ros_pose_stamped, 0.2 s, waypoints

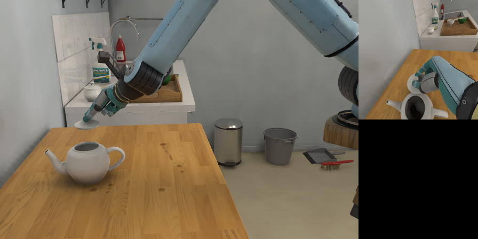R 819 371 166, 47 55 -69, 77 -64 2, 5, tips 15 32 124, 16 59 126, 7 45 62, -10 42 56, -22 42 51. Camera 4 852 455, 65 -69 -32, -73 -69 -1
pose: {position: {x: 0.8188, y: 0.3705, z: 0.1662}, orientation: {x: -0.829, y: -0.394, z: -0.362, w: 0.162}}
gripper: {position: 0.0049}
thumb: {thumb_x: 0.0149, thumb_y: 0.0323, thumb_z: 0.1244}
index: {index_x: 0.0156, index_y: 0.0590, index_z: 0.1258}
middle: {middle_x: 0.0066, middle_y: 0.0455, middle_z: 0.0625}
ring: {ring_x: -0.0104, ring_y: 0.0423, ring_z: 0.0559}
little: {little_x: -0.0219, little_y: 0.0420, little_z: 0.0511}

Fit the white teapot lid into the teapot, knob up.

pose: {position: {x: 0.8051, y: 0.3821, z: 0.1659}, orientation: {x: -0.829, y: -0.395, z: -0.361, w: 0.163}}
gripper: {position: 0.0000}
thumb: {thumb_x: 0.0161, thumb_y: 0.0406, thumb_z: 0.1219}
index: {index_x: 0.0168, index_y: 0.0506, index_z: 0.1232}
middle: {middle_x: 0.0066, middle_y: 0.0455, middle_z: 0.0623}
ring: {ring_x: -0.0096, ring_y: 0.0419, ring_z: 0.0562}
little: {little_x: -0.0215, little_y: 0.0419, little_z: 0.0510}
